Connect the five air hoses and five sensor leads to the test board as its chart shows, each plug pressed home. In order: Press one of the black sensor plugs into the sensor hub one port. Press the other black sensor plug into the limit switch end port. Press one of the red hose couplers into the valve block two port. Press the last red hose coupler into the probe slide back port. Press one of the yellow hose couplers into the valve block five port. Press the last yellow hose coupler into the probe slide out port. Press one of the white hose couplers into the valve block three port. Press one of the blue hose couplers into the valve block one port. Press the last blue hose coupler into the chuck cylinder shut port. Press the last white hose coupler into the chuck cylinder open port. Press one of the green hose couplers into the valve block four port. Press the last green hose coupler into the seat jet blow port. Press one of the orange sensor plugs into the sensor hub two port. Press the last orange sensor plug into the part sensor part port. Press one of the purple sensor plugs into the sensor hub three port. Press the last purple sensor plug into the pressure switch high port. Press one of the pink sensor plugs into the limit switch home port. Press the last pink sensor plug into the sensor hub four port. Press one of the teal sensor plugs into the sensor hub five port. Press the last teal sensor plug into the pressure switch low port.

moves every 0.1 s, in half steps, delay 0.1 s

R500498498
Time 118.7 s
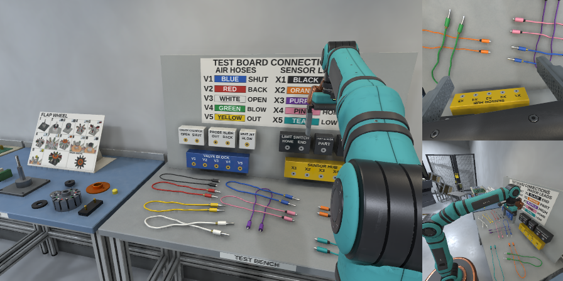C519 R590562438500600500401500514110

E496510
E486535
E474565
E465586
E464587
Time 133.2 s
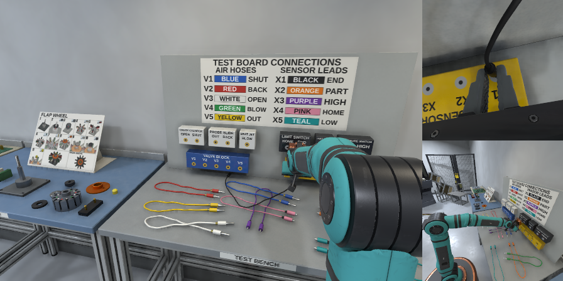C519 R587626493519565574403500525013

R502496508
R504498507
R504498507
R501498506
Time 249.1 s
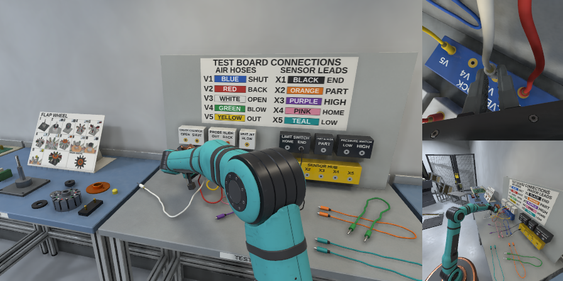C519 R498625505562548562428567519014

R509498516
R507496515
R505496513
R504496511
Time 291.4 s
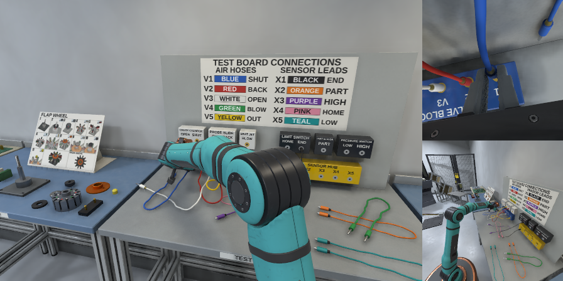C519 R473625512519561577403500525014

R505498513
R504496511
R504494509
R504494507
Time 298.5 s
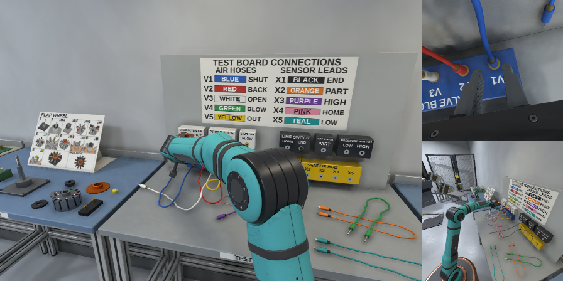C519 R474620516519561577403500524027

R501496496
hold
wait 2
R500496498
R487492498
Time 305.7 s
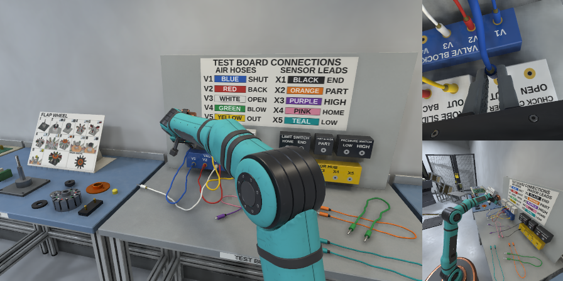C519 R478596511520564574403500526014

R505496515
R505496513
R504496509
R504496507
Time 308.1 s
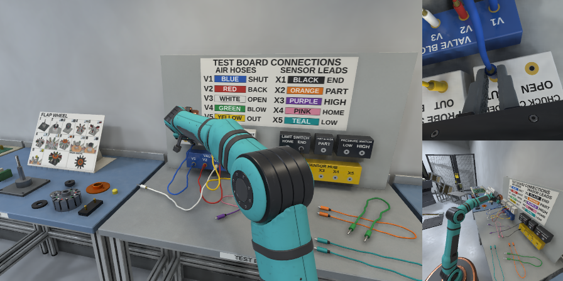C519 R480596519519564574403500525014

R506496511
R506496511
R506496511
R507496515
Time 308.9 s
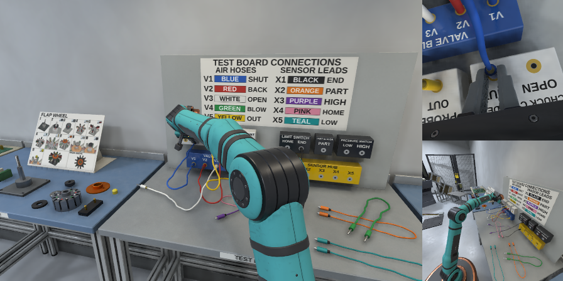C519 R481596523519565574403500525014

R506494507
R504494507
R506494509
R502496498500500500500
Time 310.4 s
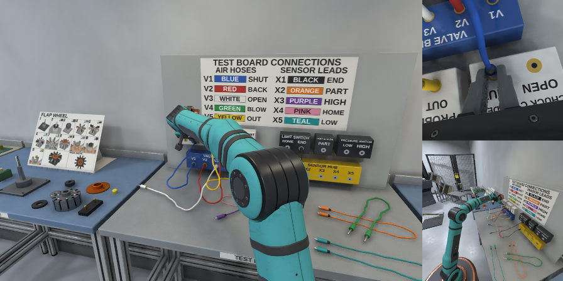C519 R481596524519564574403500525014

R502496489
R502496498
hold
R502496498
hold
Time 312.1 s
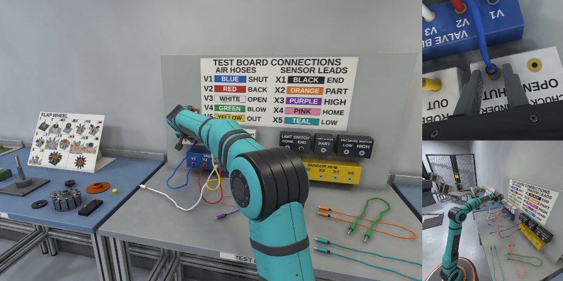C519 R481595523520564574403500525028

R493468459
R492464453
R493468457
hold
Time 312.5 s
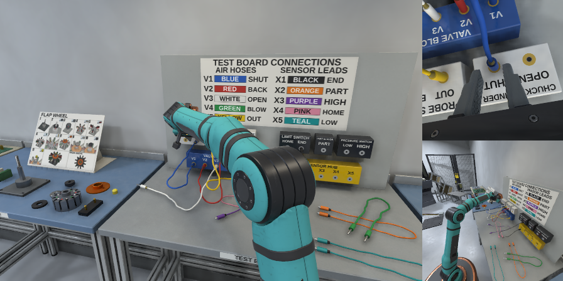C519 R479590516520564574403500525028

R499490488
R502498498
hold
hold
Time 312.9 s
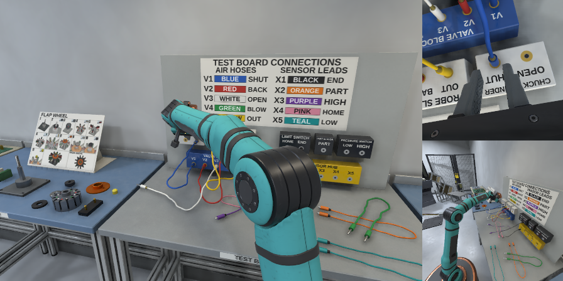C519 R479589514520564574403500525028

R487492486498494502500
R466490475494486501500
R439488460488476502500
R420488452484468503500
R415492456482464503500
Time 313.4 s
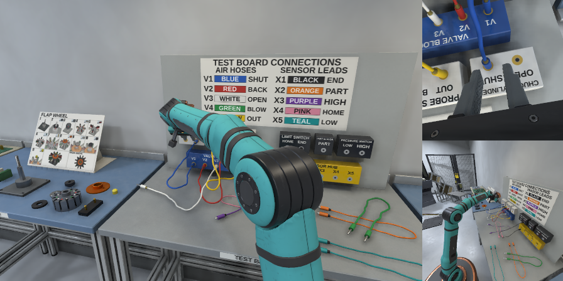C519 R473588511514567573402500518028

R418496461482460502500
R423502471484460501500
R427506476486458500500
R431514482488458499500
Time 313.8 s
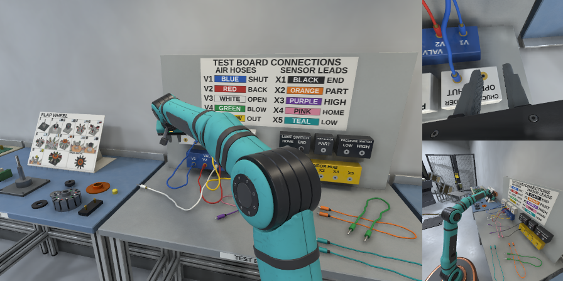C519 R458588504497574567400501495028

R436526484488458498504
R439534487488458499500
R441540488490458499500
R443544488490458499497
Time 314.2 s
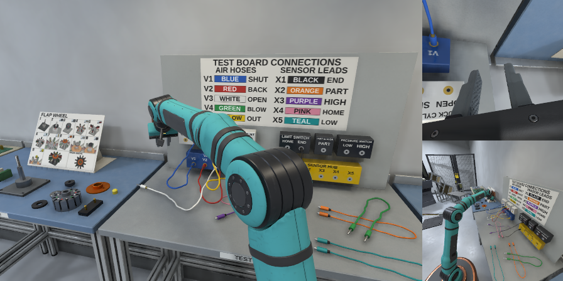C519 R445593501481580557406501467032

R445548487491458496500
R443552489489460495500
R443556490490460494500
R446562495488460492500
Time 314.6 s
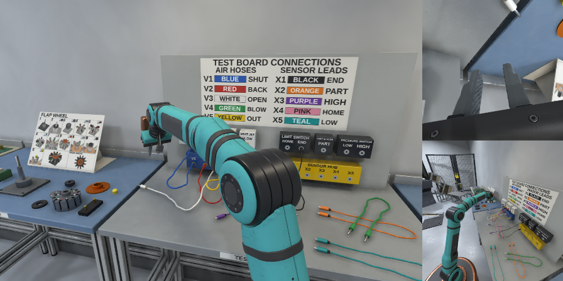C519 R434602499470584546417501445029

R450572497489460492500
R456582499491462492500
R462592499493466493500
R476590497496476496500
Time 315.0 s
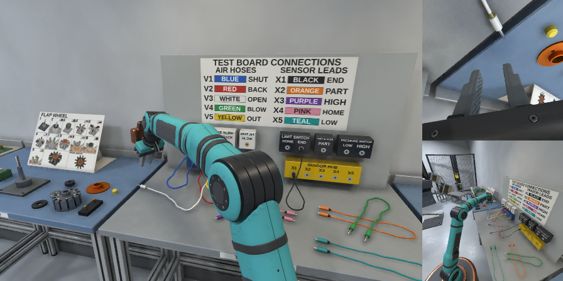C519 R425616499465588533433501426029

R490580500497488497504
R500560500
R503544500500498500500
R502524499498498501497
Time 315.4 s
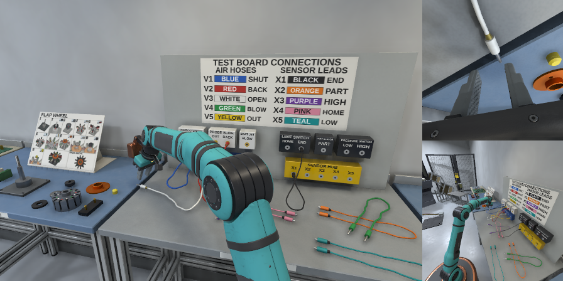C519 R423629499464589529439501421033

hold
R502498499500500500500
hold
hold
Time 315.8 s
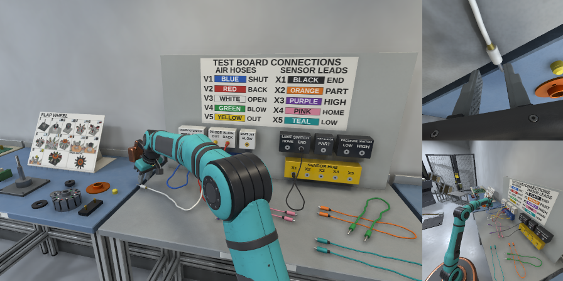C519 R423633500464589528439500420030

hold
R503500493500498500500
R505506489500496500500
R504514485500494500500
R504520485501492502500
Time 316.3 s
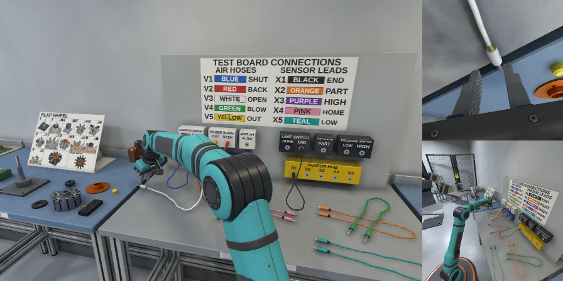C519 R423633499464589528440501420030

R502524489
R500524493500496500500
R498518497
R499512498
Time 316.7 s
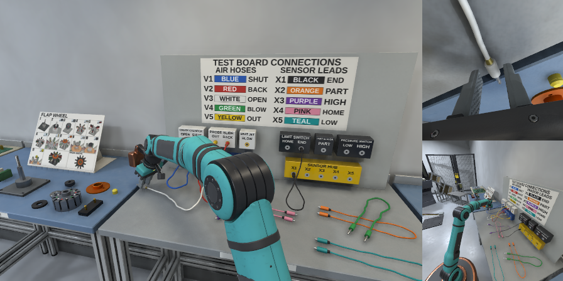C519 R423638497463589526443501418030

R500504500
hold
R501498497500500500471
hold
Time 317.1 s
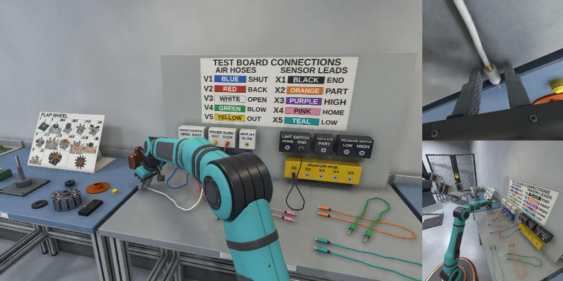C519 R423640498463589526443501418030

hold
hold
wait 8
R501490497500506500500
R499482498498512501500
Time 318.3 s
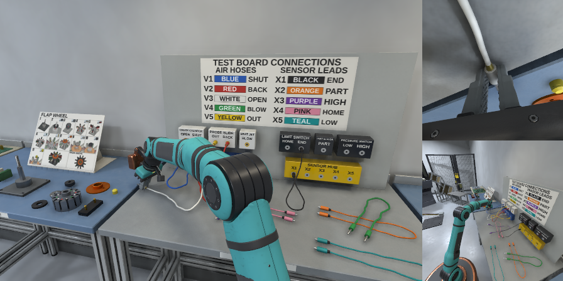C519 R423640497463589526443501418014

R497470499497520499500
R498464501498528497500
R502458503498536497500
R507454505499540498500
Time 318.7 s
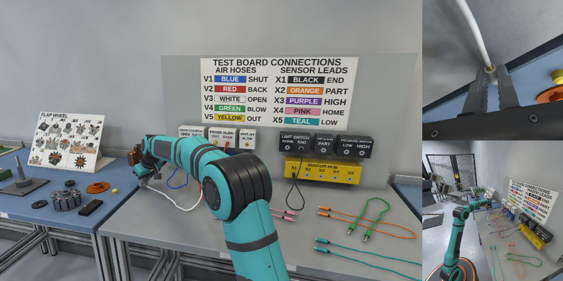C519 R422635498467590529433500426014

R514452503499542499500
R517450502500542500500
R523450504501542498500
R527450507501542498500
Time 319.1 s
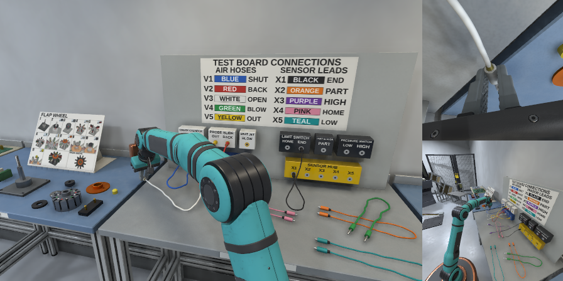C519 R424628499476590536416499446014

R534448510500542500500
R537446511502542501500
R540444510502542501500
R542442508501542498500
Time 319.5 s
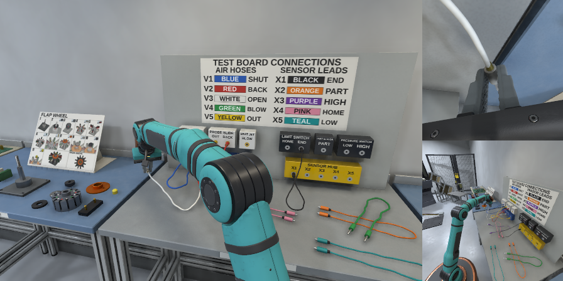C519 R430619501486590541405499469014

R549440509501542498500
R557436510500542500500
R565434509500542500500
R571434510500540500500
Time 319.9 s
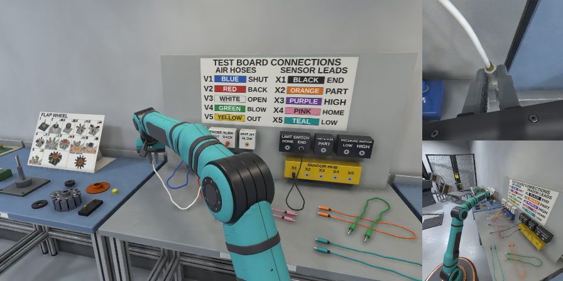C519 R439609503497590543400499495014

R578440511500540498500
R584448516500538498500
R589462529500532498500
R584474538500522500500
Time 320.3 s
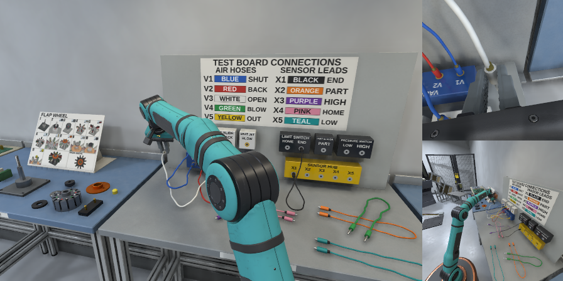C519 R450599505507590543401499517014

R568486544
R548490540
R526494533
R514496523
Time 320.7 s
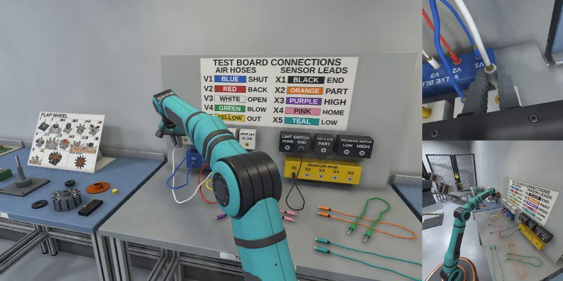C519 R463596512511590542403499526014

R506498517
R507496513
R506496509
R506498507
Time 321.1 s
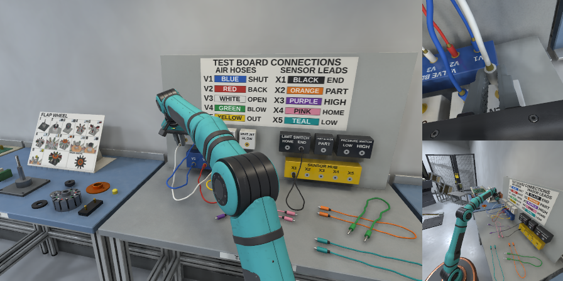C519 R465596516511590542403500526014

R505496505
R505498505
hold
hold
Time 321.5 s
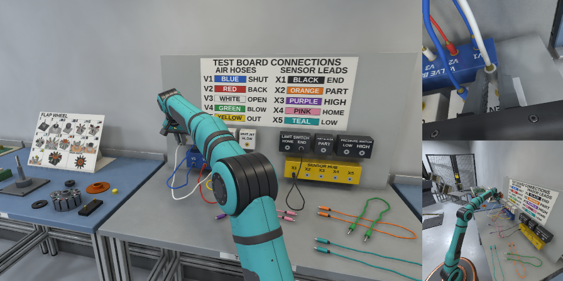C519 R466597518511590542403500526014

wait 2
R500496500
R496496501
R497496503
hold
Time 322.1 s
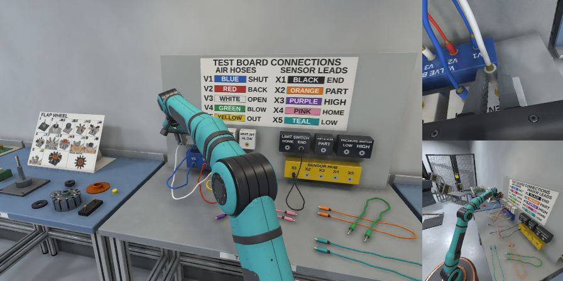C519 R465597518511590542403500526014

R502496501
R502496501
hold
R502498500
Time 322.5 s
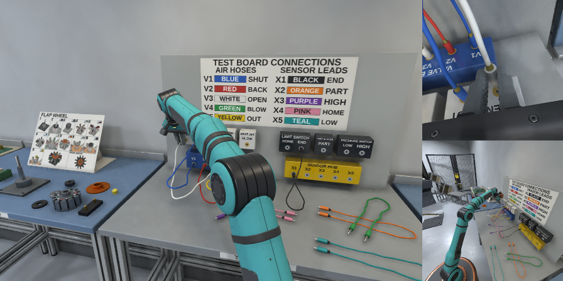C519 R465597519511590542403500526014

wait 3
R503494497
R504494499500502500500
R505496503
R504498507
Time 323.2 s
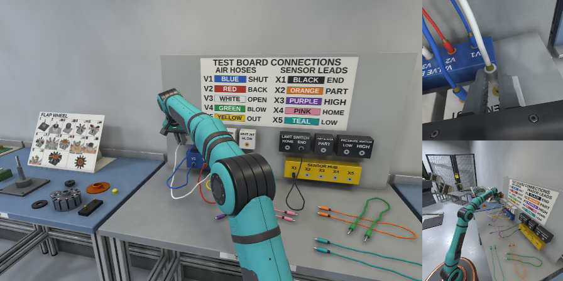C519 R465596520511590542404500527014

R504498509
R505496511
R505496511
R505498511
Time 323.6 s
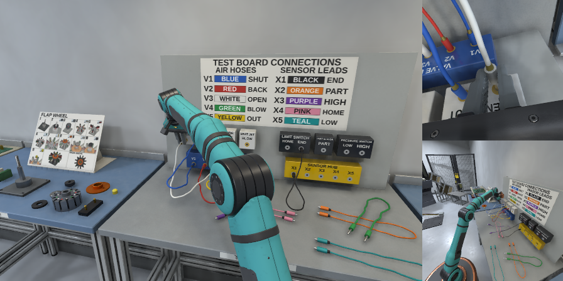C519 R466597522511590542404500527014

R504496509
R506496509
R507498511
R505498511
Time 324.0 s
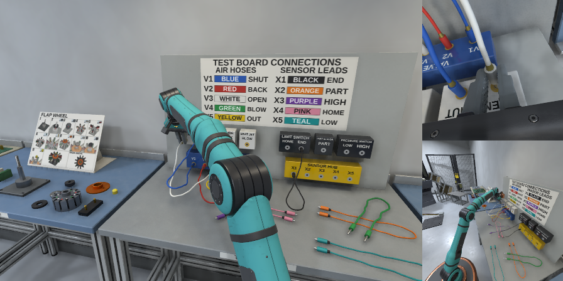C519 R466597523511590541404500527014

R505496511
R505496511
R505498513
R506498515
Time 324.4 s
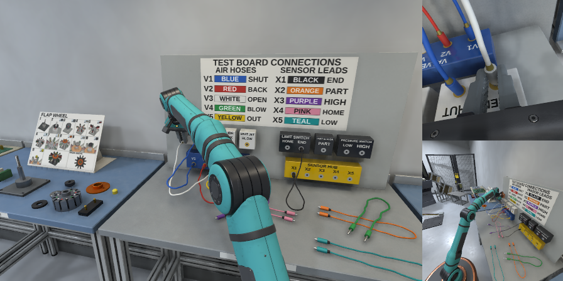C519 R466597525511591541404500527014

R501498498500500500500
R500498494502500500500
hold
hold
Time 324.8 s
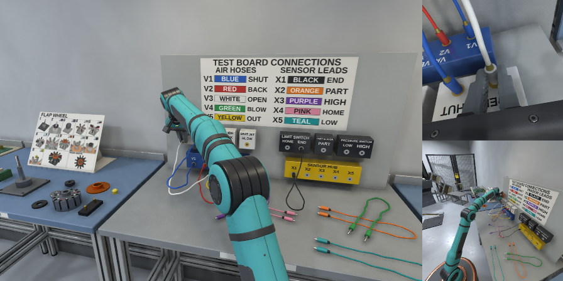C519 R467597526511590542404500527014

R502496493
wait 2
R503496495
R501496498
hold
R504496499
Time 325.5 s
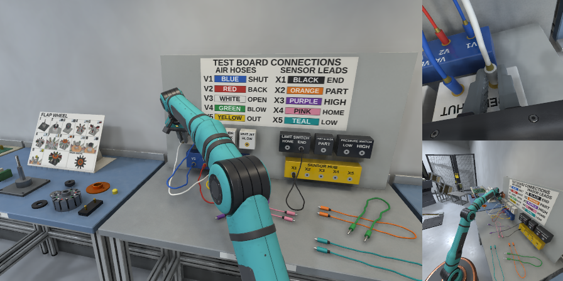C519 R467597526511590542404500527014

R504496501
R505496503
hold
R505496505
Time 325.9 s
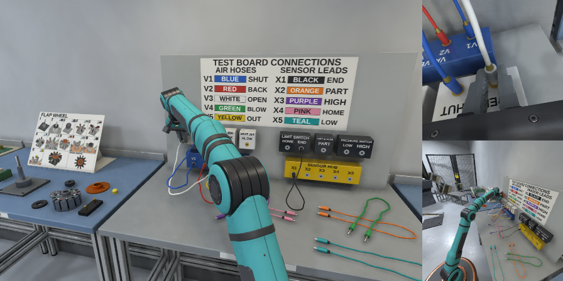C519 R467597526511591541404500527014

R506496507
R506496509
R507496511
R507496511
